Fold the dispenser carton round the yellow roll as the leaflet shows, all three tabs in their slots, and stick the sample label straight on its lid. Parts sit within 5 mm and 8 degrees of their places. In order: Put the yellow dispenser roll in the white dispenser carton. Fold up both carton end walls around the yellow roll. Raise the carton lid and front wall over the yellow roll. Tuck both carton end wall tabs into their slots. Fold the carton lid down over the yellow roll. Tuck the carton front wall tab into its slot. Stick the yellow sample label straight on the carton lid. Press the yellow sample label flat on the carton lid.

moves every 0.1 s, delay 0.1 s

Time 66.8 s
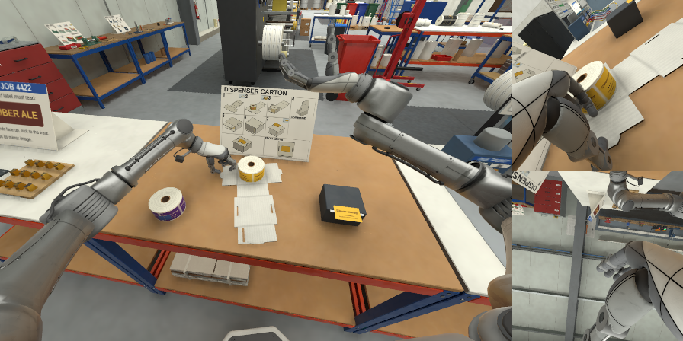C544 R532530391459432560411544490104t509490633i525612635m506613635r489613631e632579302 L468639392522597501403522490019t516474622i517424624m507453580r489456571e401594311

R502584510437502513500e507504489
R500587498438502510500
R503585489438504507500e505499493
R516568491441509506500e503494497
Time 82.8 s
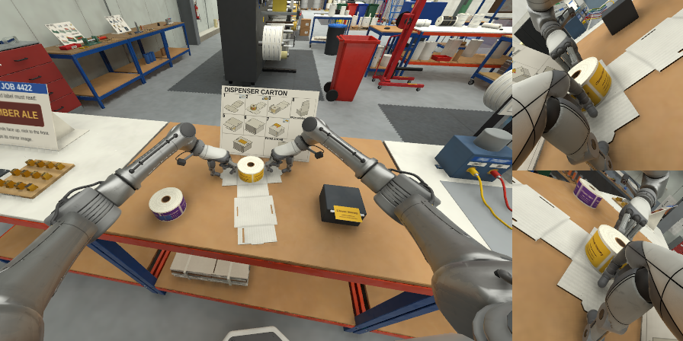C544 R523642396484599499402484491023t515523622i517576623m507547580r489543571e594596324 L469642392521598502403521491024t515479622i517424624m507453580r489456571e403595311

Rt501505500 Lt502489499
Rt501506500 Lt502488499
hold
R498499499t501507500 Lt502487499
Rt501507500 Lt502486499
R497498499 Lt502486498
R497497499t501509499 Lt503485498
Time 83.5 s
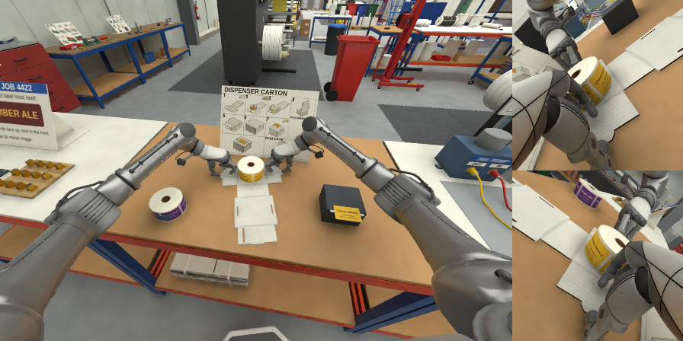C544 R523642396484599499402484492023t515522623i517576623m507547580r489543571e594596324 L468642392521598502403521491023t515478623i517424624m507453580r489456571e403595311

R498495499e498495504
R497493499t502511498 Lt503485498
R496491499t502512497
R495490498t502513497
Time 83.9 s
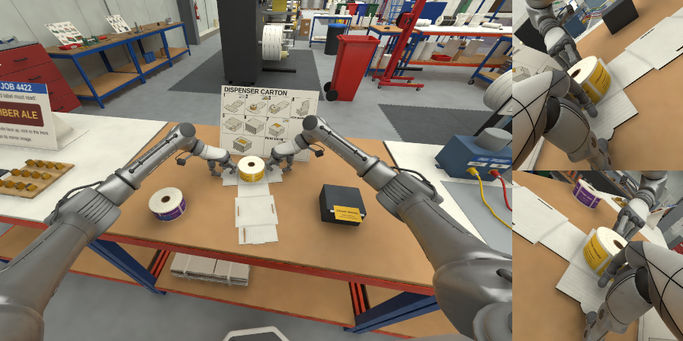C544 R523640396484599499402484492024t515521624i517576623m507547580r489543571e594595324 L468642392521598502403521491021t515476623i517424624m507453580r489456571e403595310

R494490498t503514497 Lt503486497
R494491498 Lt503485497
R494494498t503515496
R495497498t503516496
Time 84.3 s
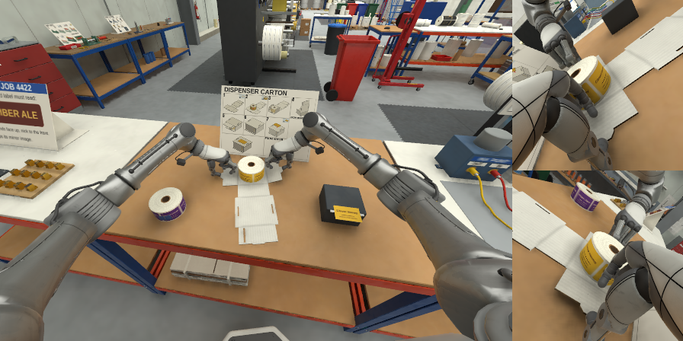C544 R522637396484599499402484492024t515521623i517576623m507547580r489543571e595593325 L468643392521598502403521491020t515476622i517424624m507453580r489456571e403595310

Rt503517495
Lt503485497
R495499498t503517495
Rt503517496
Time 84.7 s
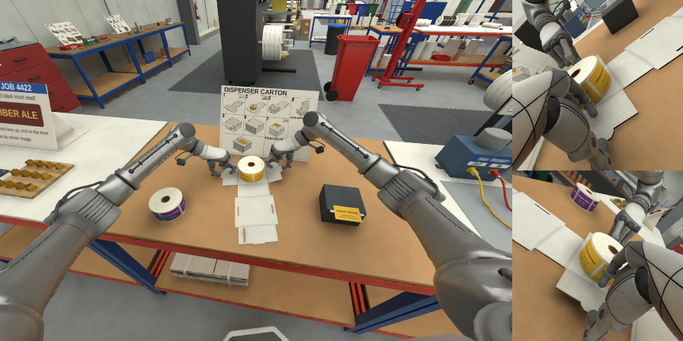C544 R522637396484599499402484492023t515523622i517576623m507547580r489543571e595593325 L468643392520598502403521491020t515476622i517424624m507453580r489456571e403595310

Rt503518496 Lt503484496
hold
R494499498499500502500t503518496 L506500498
R494497498499500505500t503519496
R495495497500499508500 L507500499
